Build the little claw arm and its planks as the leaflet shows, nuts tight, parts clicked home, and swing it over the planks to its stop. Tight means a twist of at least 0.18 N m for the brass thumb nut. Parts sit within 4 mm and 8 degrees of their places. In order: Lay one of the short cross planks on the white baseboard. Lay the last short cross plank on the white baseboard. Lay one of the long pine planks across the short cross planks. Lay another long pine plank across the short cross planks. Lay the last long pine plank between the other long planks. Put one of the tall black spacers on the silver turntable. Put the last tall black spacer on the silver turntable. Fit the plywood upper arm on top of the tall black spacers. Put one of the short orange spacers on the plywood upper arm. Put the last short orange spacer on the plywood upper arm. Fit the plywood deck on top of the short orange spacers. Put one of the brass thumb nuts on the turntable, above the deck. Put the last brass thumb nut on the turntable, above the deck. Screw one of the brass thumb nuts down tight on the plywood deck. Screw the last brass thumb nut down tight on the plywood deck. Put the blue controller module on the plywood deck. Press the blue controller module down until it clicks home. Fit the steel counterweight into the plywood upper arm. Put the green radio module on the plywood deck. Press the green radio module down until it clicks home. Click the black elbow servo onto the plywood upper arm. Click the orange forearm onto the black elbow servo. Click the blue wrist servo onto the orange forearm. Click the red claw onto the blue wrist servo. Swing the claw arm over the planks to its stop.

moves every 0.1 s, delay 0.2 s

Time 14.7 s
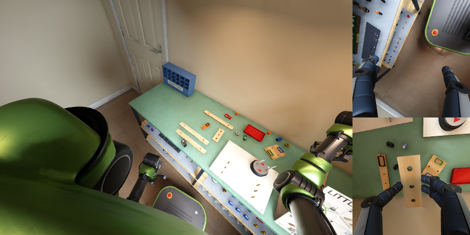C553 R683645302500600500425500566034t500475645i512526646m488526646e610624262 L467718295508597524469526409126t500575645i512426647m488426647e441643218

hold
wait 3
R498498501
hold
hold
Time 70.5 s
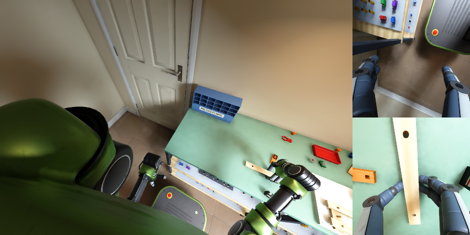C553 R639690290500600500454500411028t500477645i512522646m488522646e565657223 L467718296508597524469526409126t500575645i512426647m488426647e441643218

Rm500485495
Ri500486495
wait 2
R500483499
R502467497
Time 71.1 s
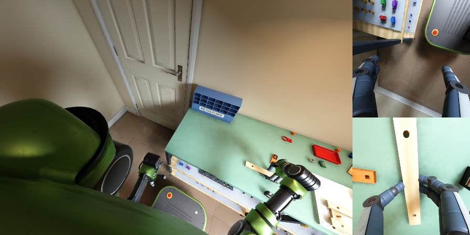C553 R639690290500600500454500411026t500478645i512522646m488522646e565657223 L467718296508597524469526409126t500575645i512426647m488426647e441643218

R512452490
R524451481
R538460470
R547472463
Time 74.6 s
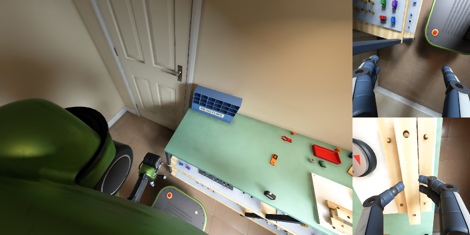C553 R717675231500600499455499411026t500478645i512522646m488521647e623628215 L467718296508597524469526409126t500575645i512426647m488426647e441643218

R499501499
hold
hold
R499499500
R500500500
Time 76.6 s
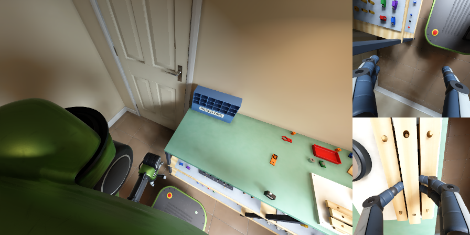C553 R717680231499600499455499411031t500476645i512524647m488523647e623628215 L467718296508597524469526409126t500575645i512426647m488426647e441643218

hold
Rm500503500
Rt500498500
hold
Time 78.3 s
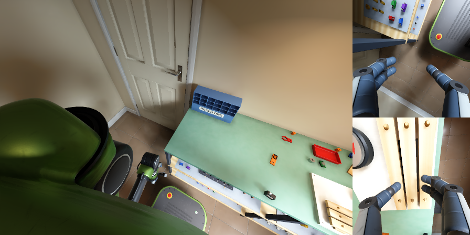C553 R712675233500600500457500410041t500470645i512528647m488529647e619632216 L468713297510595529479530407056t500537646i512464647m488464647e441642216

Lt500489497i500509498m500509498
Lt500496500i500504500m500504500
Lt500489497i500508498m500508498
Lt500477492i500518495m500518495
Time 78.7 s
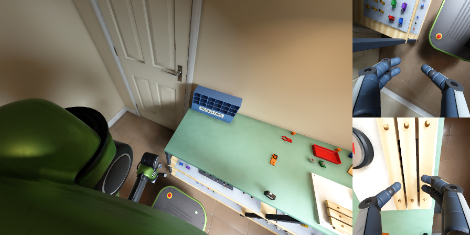C553 R712675233500600500457500410041t500470645i512528647m488529647e619632216 L468713297510595529479530407036t500526644i512473646m488473646e442642216

R497497501 L499499499500499500500t500496500i500504500m500504500
R490490504501498500500 L498494495501492500500t500508503i500496502m500496502
R479482509501497499500 L497488491502484500500t500514505i500491503m500491503
R463480515502494499500 L497481491504476499500
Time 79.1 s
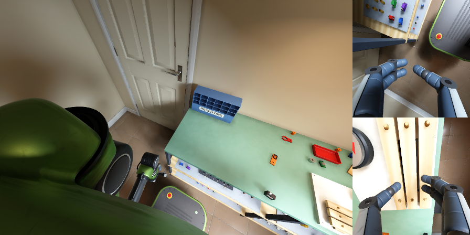C553 R711674233500600500457500410041t500470645i512528647m488529647e618633216 L468713297509595529481531407020t500518643i512480645m488480645e441641215

R449485521503492498500 L499477496505470498500
R441491525503491498500 L501475502505467497500
R438496527503490498500 L504475508505467496500
R438498528503490498500 L508475514504467494500
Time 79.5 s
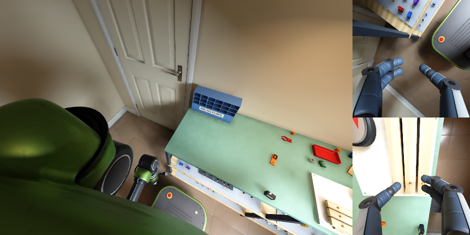C553 R697668240503600503464504407041t500470645i512528647m488529647e607641218 L468706295500593536512535407033t500526645i512475646m488475646e438637211

R437500527503490499500 L511475519504467493500
R437500527503490498500 L515474525504467491500
R437500527503490498500 L519474530504468489500
R437499527503490498500 L523473536503469487500
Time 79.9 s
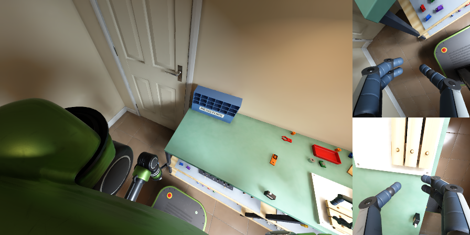C553 R678668248505600507474507404041t500470645i512528647m488529647e595648219 L470698300492592538545538419033t500526645i512475646m488475646e437638212

R438499527503490498500 L527472541502469486500
R438499527503490498500 L531471545501471484500
R438500527503490498500 L535471547500472483500
R438499527503490498500 L537471549499474482500
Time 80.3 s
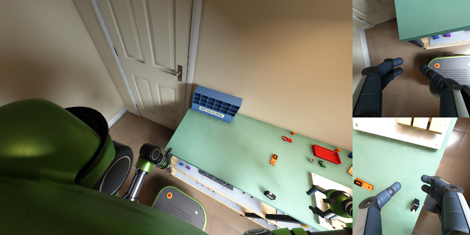C553 R655668258507599511488512401041t500470645i512528647m488529647e574656219 L480687315491592538579529446033t500526645i512475646m488475646e441646224

R438499527503490497500 L538472549498476482500
R438499527503490497500 L540472548496479482500
R438500526503490497500 L539473546494481482500
R438500526503490497500 L535476540494485485500
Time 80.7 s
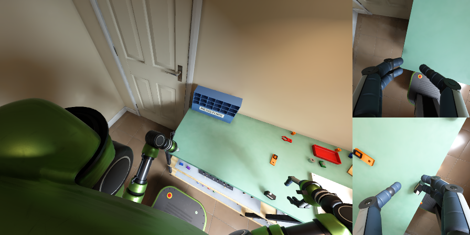C553 R634668267510598515500515401041t500470645i512528647m488529647e558658216 L494678331500594534596510472033t500526645i512475646m488475646e448654242

R439500526503491497500 L527482532495489488500
R439499526503491497500 L517489519497494493500
R440499525503491497500
R447499521503491497500
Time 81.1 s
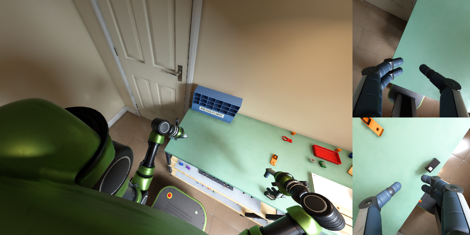C553 R613668277512598518511517402041t500470645i512528647m488529647e544657208 L504671343509595528599494487033t500526645i512475646m488475646e454657257

R458499516503493498500
R475499510
R488500505501498500500 L500500500
hold
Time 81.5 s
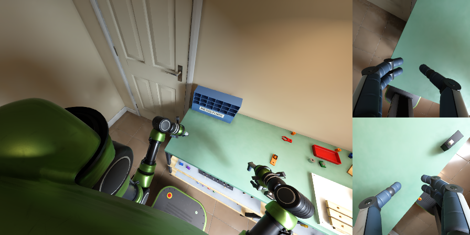C553 R597668283513597522521519404041t500470645i512528647m488529647e539655199 L505671344510595528599493488033t500526645i512475646m488475646e454657258

hold
hold
L499499499
hold
R500500499
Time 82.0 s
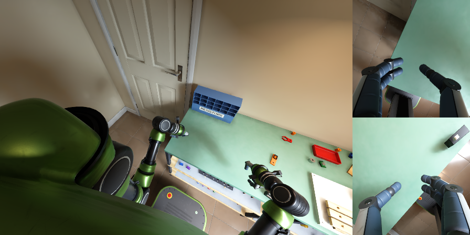C553 R596668284513597522521519404041t500470645i512528647m488529647e539655198 L505671344510595528599493488033t500526645i512475646m488475646e454657258

L500499499
R500500498
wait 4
B500495498
B501486494
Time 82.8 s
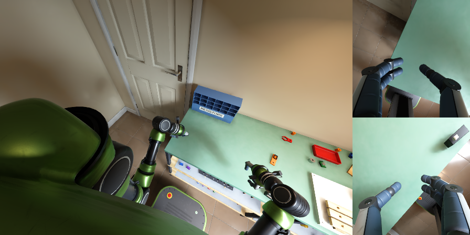C553 R597668283513597522521519404041t500470645i512528647m488529647e539655198 L505671344510595528599493488033t500526645i512475646m488475646e454657258

L501499498 B502475490
B503465486
R504501498 B503455482
B503447479
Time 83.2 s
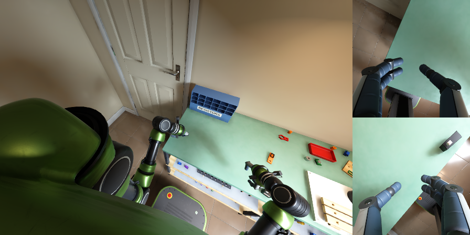C553 R597668283513597522521519404041t500470645i512528647m488529647e542655197 L506671343511595528599493488033t500526645i512475646m488475646e458657257

B503441476
B503437474
B504433472
B504430472
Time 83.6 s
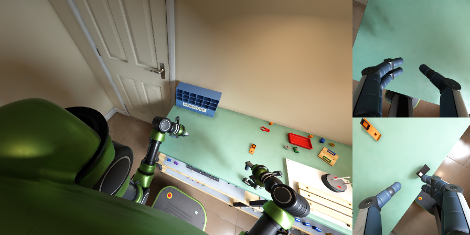C553 R597668283513597522521519404041t500470645i512528647m488529647e542655196 L505671344510595528599493488033t500526645i512475646m488475646e458657257

B504429471
B503430471
B503433472
B503438475
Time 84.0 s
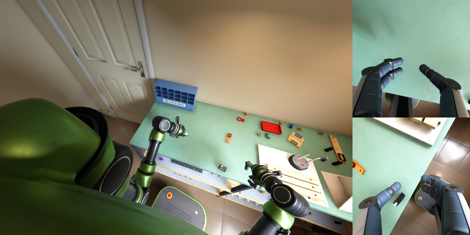C553 R596668283513597522521519404041t500470645i512528647m488529647e542655196 L505671344510595528599493488033t500526645i512475646m488475646e458657257

B503444477
B503450480
B503458483
B503468487
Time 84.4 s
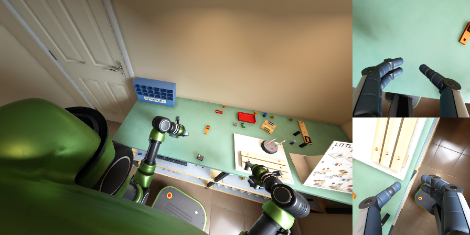C553 R596668284513597522521519404041t500470645i512528647m488529647e540655197 L505670344510595529599494488033t500526645i512475646m488475646e456657258

B502479491
B501489495
B501494497
B504491496
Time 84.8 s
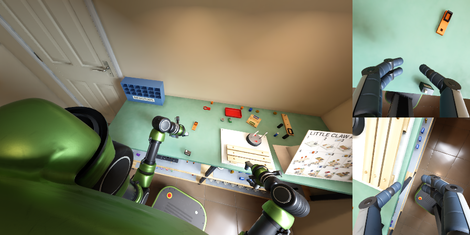C553 R596668284513597522521520404041t500470645i512528647m488529647e538655199 L504670344510595529599494488033t500526645i512475646m488475646e453657259

B508482492
L503499499 B513472487
B517463483
B520455480
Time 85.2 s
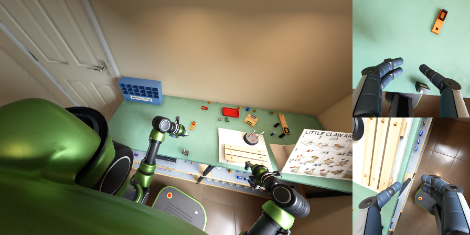C553 R598667283514597522521519404041t500470645i512528647m488529647e543655198 L506671344511595528599493488033t500526645i512475646m488475646e459657258

B523448477
B525443474
B527439472
B528437471
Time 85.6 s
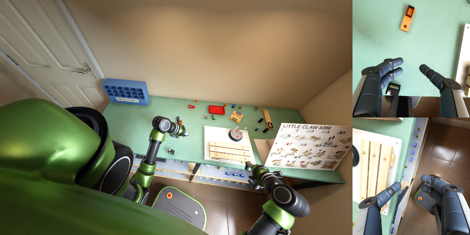C553 R597668283513597522521519404041t500470645i512528647m488529647e543655198 L505670344510595528599493488033t500526645i512475646m488475646e458657258

B528435470
B528435470
B527437471
B526441473
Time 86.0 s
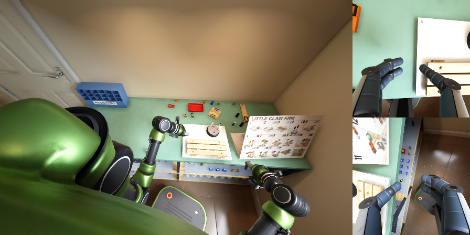C553 R597668283513597522521519404041t500470645i512528647m488529647e542655197 L505671344510595528599493488033t500526645i512475646m488475646e458657258

B524446475
B521452478
B518460481
B515468485
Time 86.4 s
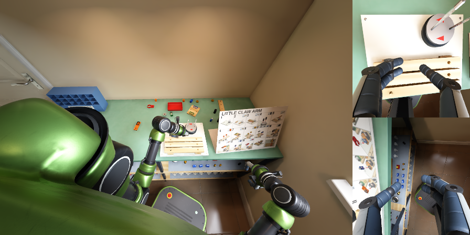C553 R596668283513597522521519404041t500470645i512528647m488529647e540655198 L505670344510595529599494488033t500526645i512475646m488475646e456657258

B511476489
B506485494
hold
hold
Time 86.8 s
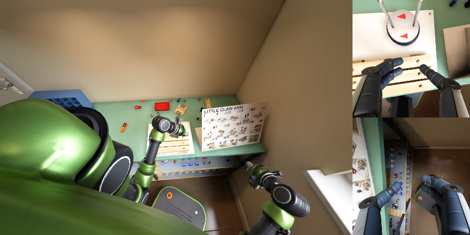C553 R596668283513597522521519404041t500470645i512528647m488529647e538655198 L504670344510595528599494488033t500526645i512475646m488475646e453657258

hold
hold
hold
hold
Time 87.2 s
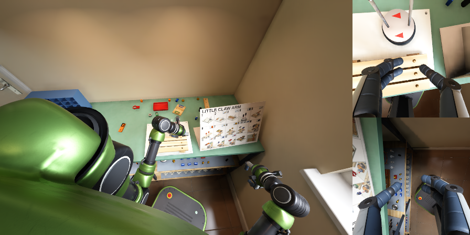C553 R597668283513597522521519404041t500470645i512528647m488529647e540655198 L505670344510595528599493488033t500526645i512475646m488475646e455657258

hold
hold
hold
L500484501
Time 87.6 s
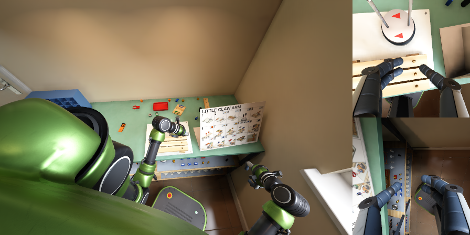C553 R596668284513597522521519404041t500470645i512528647m488529647e539655198 L505670344510595528599493488033t500526645i512475646m488475646e454657258

L503469504501499499500
L509462513503497496500
L515466523506493492500
L520472533509490488500
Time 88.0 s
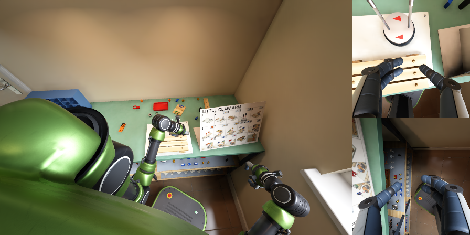C553 R597668284513597522521519404041t500470645i512528647m488529647e539655198 L506664345511595529599493488033t500526645i512475646m488475646e456658263

L524474541511488485500
L527474546512487484500
L528472549512486483500
L528470551511486483500
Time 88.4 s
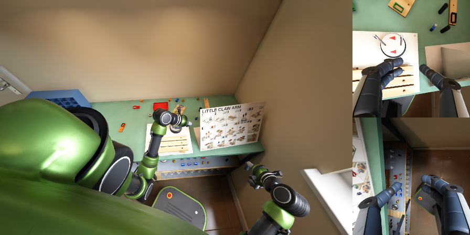C553 R597668283513597522521519404041t500470645i512528647m488529647e539655198 L512656355518591538598482497033t500526645i512475646m488475646e458658268

L527469552511486482500
L526467553511487482500
L525467553511487482500
L524467554510487482500
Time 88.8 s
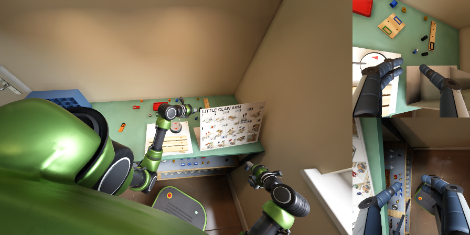C553 R597668283513597522521519404041t500470645i512528647m488529647e539655198 L523644375528579554591460510033t500526645i512475646m488475646e463656279

L525468555509487482500
L526471557507487483500
L528474557505488484500
L531482558501490487500
